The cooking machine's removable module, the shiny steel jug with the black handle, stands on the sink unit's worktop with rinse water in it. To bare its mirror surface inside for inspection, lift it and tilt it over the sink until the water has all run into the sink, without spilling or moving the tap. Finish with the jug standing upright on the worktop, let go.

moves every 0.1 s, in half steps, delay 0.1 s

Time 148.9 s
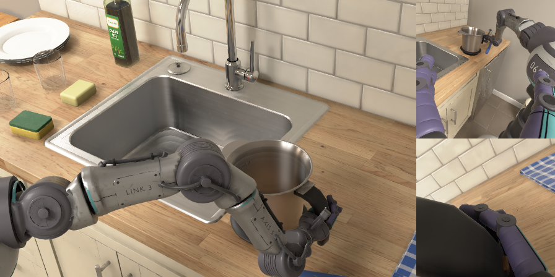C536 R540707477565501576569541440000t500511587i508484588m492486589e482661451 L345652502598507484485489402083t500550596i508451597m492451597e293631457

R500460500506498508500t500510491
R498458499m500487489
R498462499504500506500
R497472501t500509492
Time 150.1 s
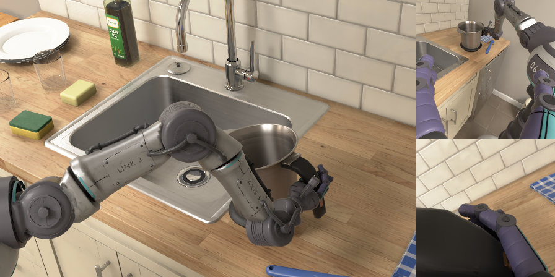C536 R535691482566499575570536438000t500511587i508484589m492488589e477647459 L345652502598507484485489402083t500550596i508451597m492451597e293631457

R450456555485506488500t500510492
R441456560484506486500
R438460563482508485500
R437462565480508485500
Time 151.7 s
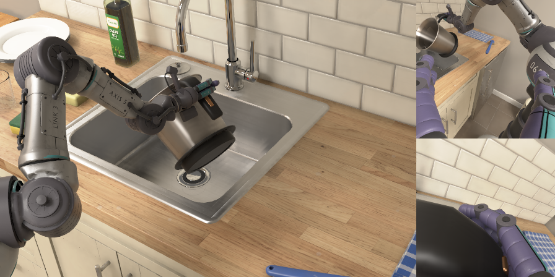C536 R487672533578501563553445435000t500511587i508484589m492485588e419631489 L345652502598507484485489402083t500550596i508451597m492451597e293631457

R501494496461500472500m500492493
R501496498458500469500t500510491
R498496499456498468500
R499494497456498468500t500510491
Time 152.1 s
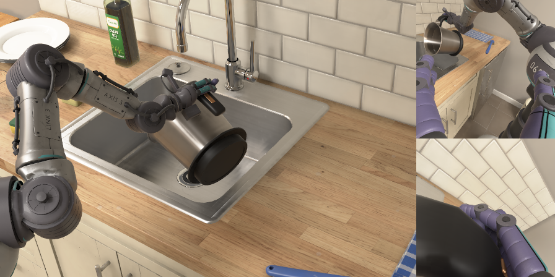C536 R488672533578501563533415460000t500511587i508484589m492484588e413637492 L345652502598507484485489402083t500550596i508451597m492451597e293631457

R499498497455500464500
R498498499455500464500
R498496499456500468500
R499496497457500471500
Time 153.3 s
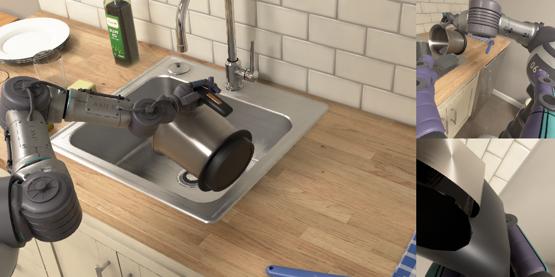C536 R487672533578500563466416542000t500511587i508485589m492484588e403653494 L345652502598507484485489402083t500550596i508451597m492451597e293631457

R498496499469500479500
R500496500474500483500
R499496497479500487500t500510492
R499496497486500491500i500489490
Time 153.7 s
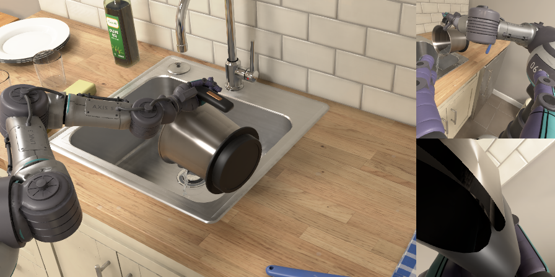C536 R487672533578500563454432557000t500511587i508486589m492484588e402657495 L345652502598507484485489402083t500550596i508451597m492451597e293631457

hold
hold
Ri500490491
Ri500490492
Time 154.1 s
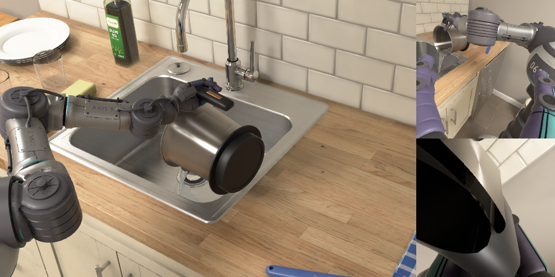C536 R487672533578499563452435559000t500511587i508486588m492484588e402658495 L345652502598507484485489402083t500550596i508451597m492451597e293631457

hold
Rt500510491
hold
Rt500510492
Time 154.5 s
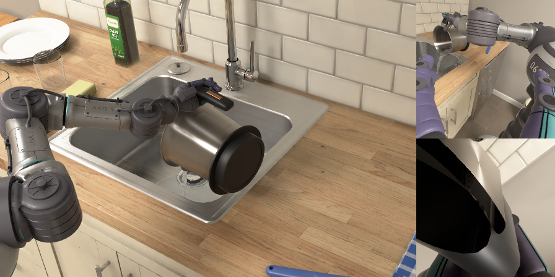C536 R488672533578499563452434558000t500511587i508486589m492484588e402658495 L345652502598507484485489402083t500550596i508451597m492451597e293631457

Rt500510493i500489491
hold
Rt500510492
Rt500511491
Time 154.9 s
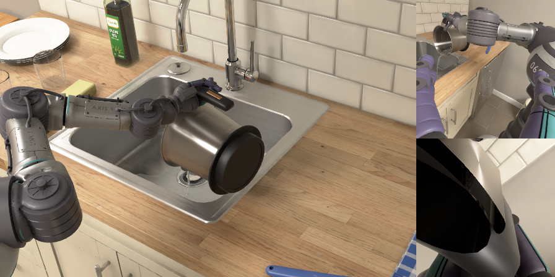C536 R488672533578500563452434558000t500511587i508486589m492484588e402658495 L345652502598507484485489402083t500550596i508451597m492451597e293631457

hold
hold
hold
hold
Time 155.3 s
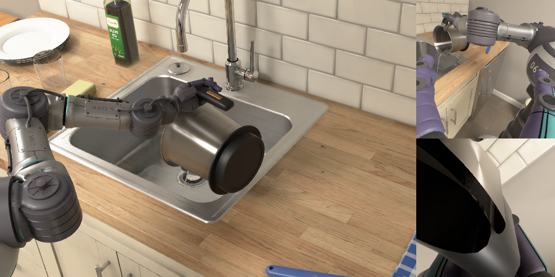C536 R488672533578500563452434558000t500511587i508486589m492484588e402658495 L345652502598507484485489402083t500550596i508451597m492451597e293631457

hold
hold
hold
Rt500510492
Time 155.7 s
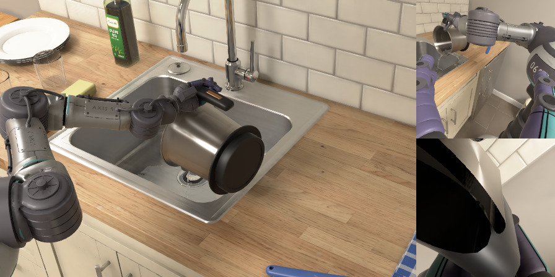C536 R488672533578500563452434558000t500511587i508486589m492484588e402658495 L345652502598507484485489402083t500550596i508451597m492451597e293631457

hold
hold
hold
hold
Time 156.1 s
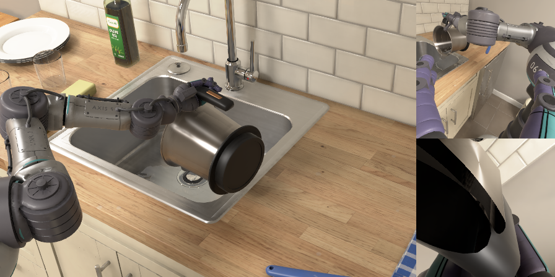C536 R488672533578500563452434558000t500511587i508486589m492484588e402658495 L345652502598507484485489402083t500550596i508451597m492451597e293631457

hold
hold
hold
hold
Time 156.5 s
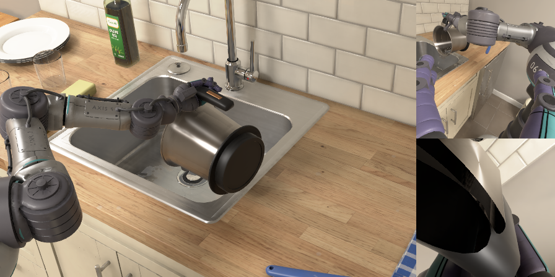C536 R488672533578500563452434558000t500511587i508486589m492484588e402658495 L345652502598507484485489402083t500550596i508451597m492451597e293631457

Ri500489490
hold
hold
Ri500490492
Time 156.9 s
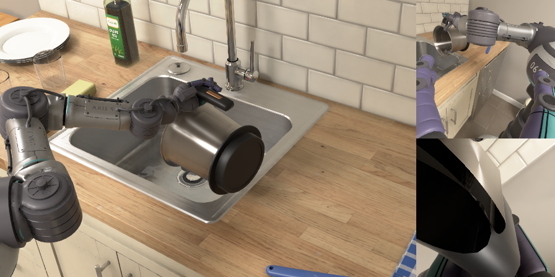C536 R488672533578500563452434558000t500511587i508486588m492484588e402658495 L345652502598507484485489402083t500550596i508451597m492451597e293631457

hold
hold
hold
hold
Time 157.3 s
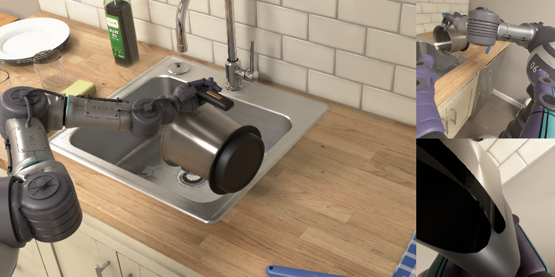C536 R488672533578500563452434558000t500511587i508486589m492484588e402658495 L345652502598507484485489402083t500550596i508451597m492451597e293631457

Ri500489491
hold
hold
hold
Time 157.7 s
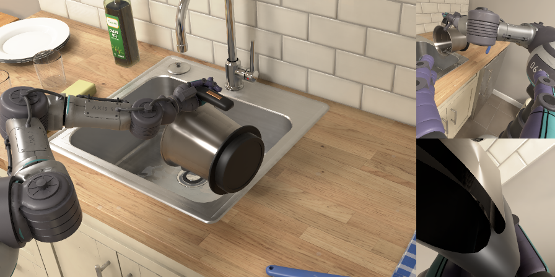C536 R488672533578500563452434558000t500511587i508486589m492484588e402658495 L345652502598507484485489402083t500550596i508451597m492451597e293631457

Rt500510491
hold
Rt500510492
hold
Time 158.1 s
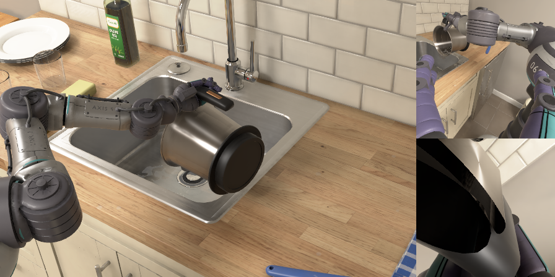C536 R488672533578500563452434558000t500511586i508486589m492484588e402658495 L345652502598507484485489402083t500550596i508451597m492451597e293631457

hold
hold
hold
hold
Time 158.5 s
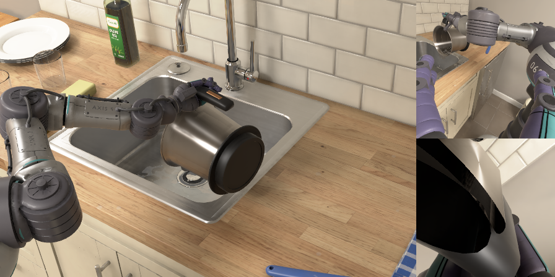C536 R488672533578500563452434558000t500511587i508486589m492484588e402658495 L345652502598507484485489402083t500550596i508451597m492451597e293631457

hold
hold
hold
hold
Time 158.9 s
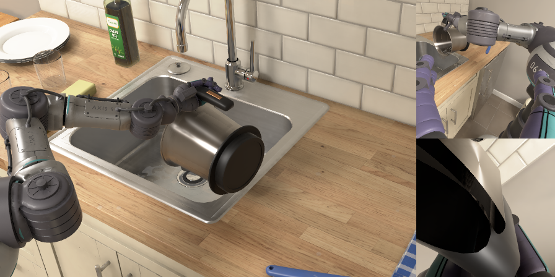C536 R488672533578500563452434558000t500511587i508486589m492484588e402658495 L345652502598507484485489402083t500550596i508451597m492451597e293631457

hold
hold
hold
hold
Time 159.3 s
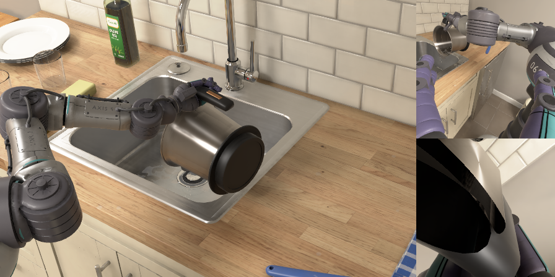C536 R488672533578500563452434558000t500511587i508486589m492484588e402658495 L345652502598507484485489402083t500550596i508451597m492451597e293631457

hold
hold
hold
hold
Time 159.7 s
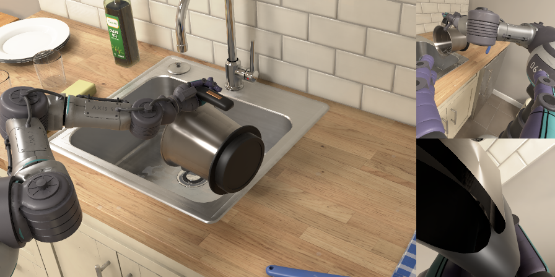C536 R488672533578500563452434558000t500511587i508486589m492484588e402658495 L345652502598507484485489402083t500550596i508451597m492451597e293631457

hold
hold
hold
hold
